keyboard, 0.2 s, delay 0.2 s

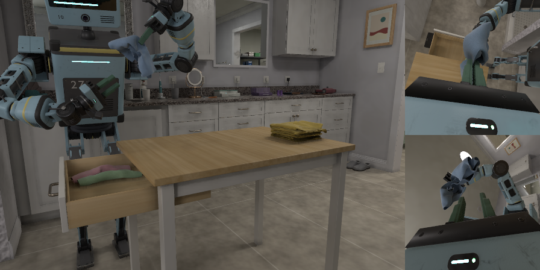R -354 -15 1107, 72 -56 40, 14 68 72, 34. L -238 -170 1117, -57 77 -28, -46 -1 89, 4. Base. Camera 1017, 0 18 98, 100 1 0

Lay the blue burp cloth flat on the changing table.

R> d4 r7 w3 i6 q4 j2 x4 L> z2
